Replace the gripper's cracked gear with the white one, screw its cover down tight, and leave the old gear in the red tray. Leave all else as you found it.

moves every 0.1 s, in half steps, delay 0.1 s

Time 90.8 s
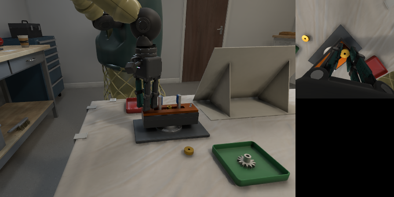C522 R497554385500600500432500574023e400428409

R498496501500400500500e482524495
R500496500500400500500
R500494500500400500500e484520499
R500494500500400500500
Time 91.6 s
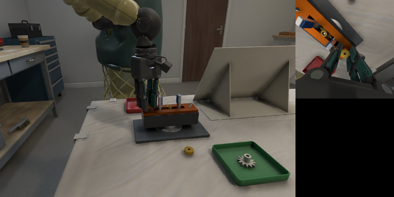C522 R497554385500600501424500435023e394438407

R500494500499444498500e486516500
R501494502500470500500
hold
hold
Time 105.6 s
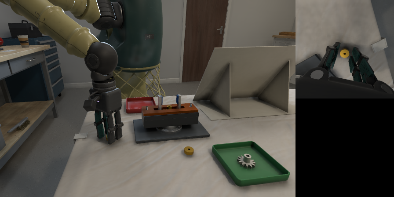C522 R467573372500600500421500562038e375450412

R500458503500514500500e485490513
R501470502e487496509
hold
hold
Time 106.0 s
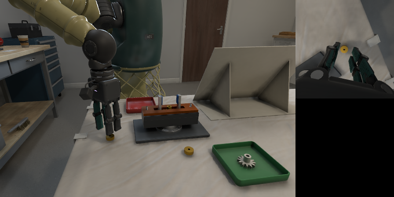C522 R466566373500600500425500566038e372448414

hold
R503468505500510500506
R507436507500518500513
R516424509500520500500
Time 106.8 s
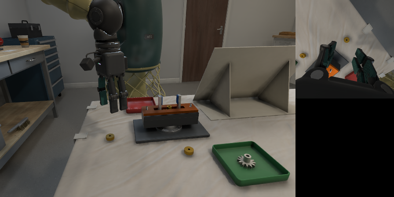C522 R474546376500600500445500584063e373438417

R561466518500526500504e551466486
R567474516500524500500e559466483
R569480518500522500500e561470482
R568482521500522500500e562472484
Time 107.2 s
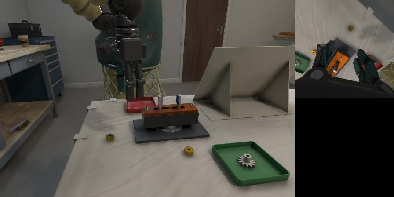C522 R488540379500600500462500592067e385431414

R568486521500520500504e560476485
R568494521502520499500
R569500522502520499500
R568512521500518500500
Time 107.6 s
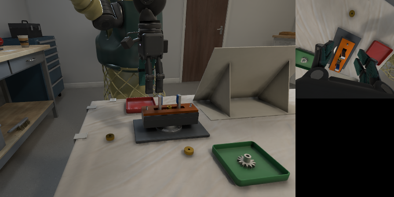C522 R501538384500600500476500597071e396427411

R564522519500514500500e568498482
R549538514499512498500e555512481
R533554509499508498500e545518481
R517564503e535526480
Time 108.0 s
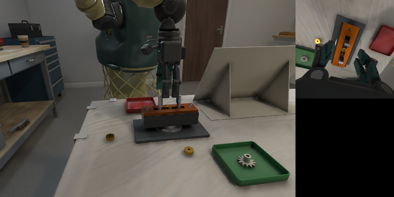C522 R514546387499600500487500599071e414426407

R507566500e526530482
R502548499
R500526500
R498510501
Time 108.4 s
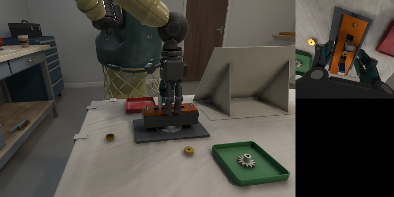C522 R515557387500600500487500599071e418431404

hold
hold
R501500502
hold
R500500500500500500495
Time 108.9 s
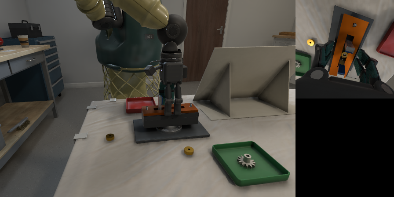C522 R515558387500600500486500599071e418431404

R500502500
R500504500500500500475
hold
hold
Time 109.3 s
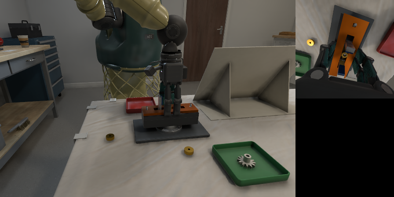C522 R515558387500600500486500599058e418431404

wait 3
R500498500
R500494500
R501488502
R501482502
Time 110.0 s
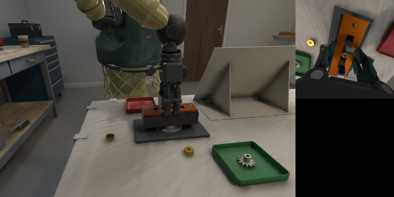C522 R515557387500600500486500599057e418431404

R501480502
R501478502
R500476500
R500474500e486496505
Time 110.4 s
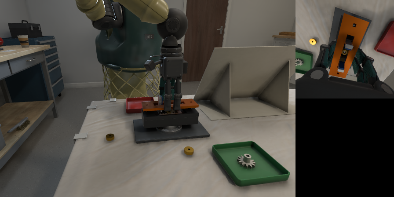C522 R515553387500600500486500599057e417428405

R501472502
R500472500
R502472499
R501472502
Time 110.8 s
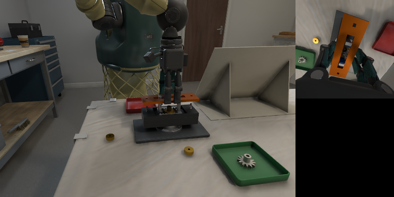C522 R515547387500600500486500599057e414426406

R500474500
R500476500
R500482500
R501486502
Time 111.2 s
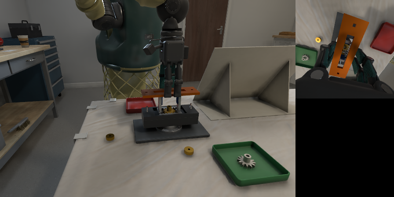C522 R515542387500600500486500599057e413424408

hold
R500496500
hold
hold
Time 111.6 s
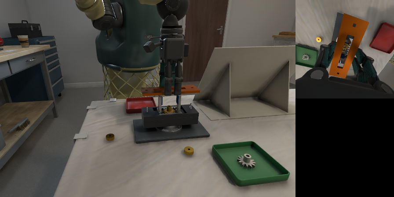C522 R515541387500600500486500599057e413424408

R492498489
R482498474e479514498
R472498456
R463500443
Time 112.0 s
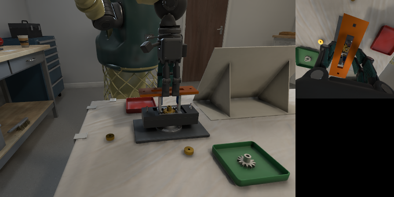C522 R511541381500600500486500599057e409426408

R460498440
R460496440e468518500
R459498438e470520499
R459502438e474518498
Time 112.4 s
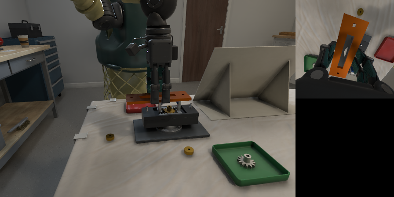C522 R503541369500600500486500599057e404429408

R460506440e479518498
R462510441e485522496
R463520443
R464534445
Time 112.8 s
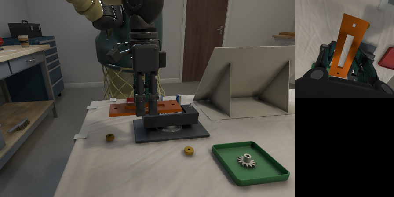C522 R494543355500600500486500599057e399433407

R468546451
R475552457
R481560467e509536484
R490566478e510540483
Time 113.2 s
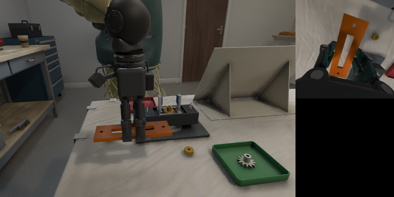C522 R488554345500600501486499599057e399440405

R492572486
R494572492
R496558498
R498540501
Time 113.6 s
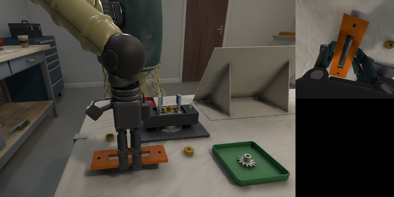C522 R486570341500600500486500599057e402448401

R501524502
R501516502e502514496
R501510502
R501508502
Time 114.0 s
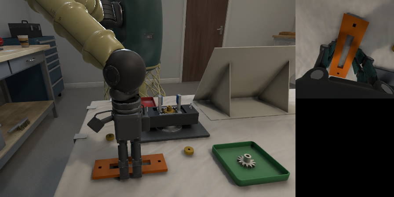C522 R486576341500600500486500599057e404452400

hold
hold
R501500502500500500514
hold
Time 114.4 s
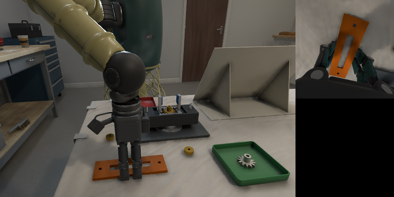C522 R486577341500600500486500599060e404452400

hold
R501500502
R501498502
R500488503
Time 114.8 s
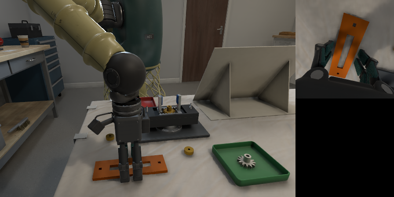C522 R486577342500600500486500599072e404452400

R498474501
R500460500
R503454500
R504470502
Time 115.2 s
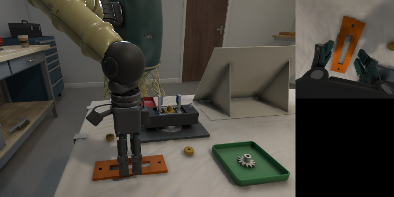C522 R486570342500600500486500599072e403449401

hold
hold
R500500500
hold
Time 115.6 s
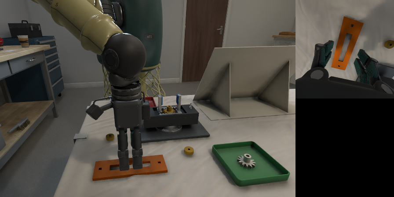C522 R486568342500600500486500599072e403447401

hold
R501482504e491496504
R503464508e486488508
R508442514e486474512
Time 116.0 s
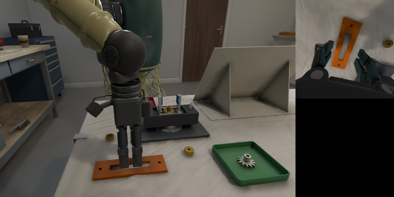C522 R486565343500600500486500599072e401446402

R515430521e486466515
R519430531
R524436537
R532448546
